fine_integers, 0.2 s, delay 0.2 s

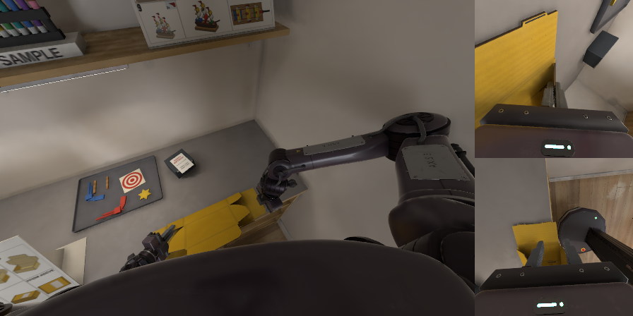R 336 -163 921, 0 0 -100, -96 -28 0, 40. L 318 250 836, 76 -42 -49, 60 17 78, 3. Base. Head -9 54. Camera 126 -10 1588, 57 -9 -81, -15 -99 0
33644,-16328,92064,-25063,18889,-14,4008,31770,24982,83633,15228,14574,3718,292,0,0,0,-1503,9499

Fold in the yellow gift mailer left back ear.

33654,-16332,92075,-25068,18890,-15,4009,31989,24941,83645,15377,15347,2748,0,-4,-4,-5,-1505,9497
